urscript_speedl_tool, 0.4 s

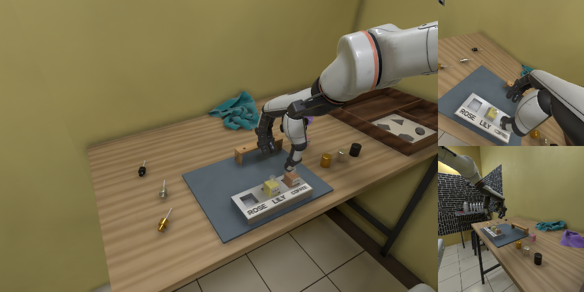R 132 378 488, 0 100 1, -47 -1 88, 52, tips 21 30 176, 34 103 178, 9 103 178, -14 57 93, -30 56 84. Camera 513, -2 58 82, 100 3 0

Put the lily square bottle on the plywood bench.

speedl(in_tool([0.038, -0.024, 0.068, 0.00, 0.00, 0.00]), a=5)
rq_move(158)
set_thumb([0.000, 0.000, 0.000])
set_index([0.000, 0.000, 0.000])
set_middle([0.000, 0.000, 0.000])
set_ring([0.000, 0.000, 0.000])
set_little([0.000, 0.000, 0.000])
